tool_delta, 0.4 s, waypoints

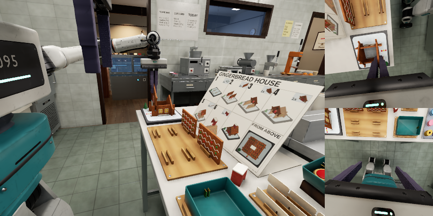R -133 20 339, 0 100 0, 16 0 -99, 128. L -43 181 793, 0 100 0, -96 0 -28, 6. Camera 1193, 1 33 94, 100 -2 0

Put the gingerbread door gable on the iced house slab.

R500500500 L501501505500500500499
